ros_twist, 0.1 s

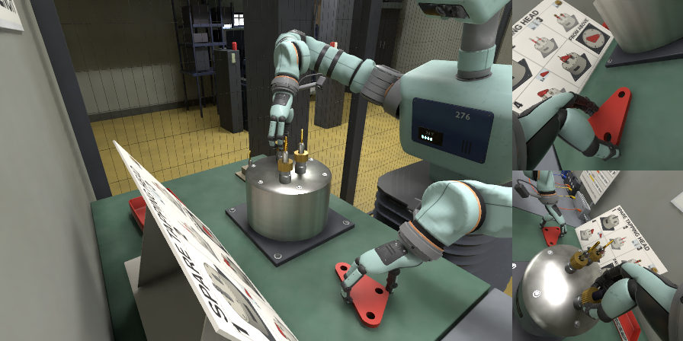R 517 -151 188, -1 -1 -100, 78 62 -2, 24, tips 13 22 104, 18 58 105, 3 58 105. L 527 160 16, -1 -3 -100, -94 34 0, 64, tips 13 -3 105, 18 -79 105, 4 -79 106. Base. Camera 848 386 429, -39 -81 -44, -89 45 -3

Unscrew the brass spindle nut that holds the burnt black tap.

right_twist: {linear: {x: 0.003, y: -0.003, z: 0.009}, angular: {x: -0.01, y: -0.03, z: 2.26}}
right_gripper: {position: 0.009}
right_thumb: {thumb_x: 0.000, thumb_y: 0.000, thumb_z: 0.000}
right_index: {index_x: 0.000, index_y: 0.000, index_z: 0.000}
right_middle: {middle_x: 0.000, middle_y: 0.000, middle_z: 0.000}
left_twist: {linear: {x: 0.000, y: 0.000, z: 0.000}, angular: {x: 0.00, y: 0.00, z: 0.00}}
left_gripper: {position: 0.048}
left_thumb: {thumb_x: 0.000, thumb_y: 0.000, thumb_z: 0.000}
left_index: {index_x: 0.000, index_y: 0.000, index_z: 0.000}
left_middle: {middle_x: 0.000, middle_y: 0.000, middle_z: 0.000}
cmd_vel: {linear: {x: 0.000, y: 0.000}, angular: {z: 0.00}}
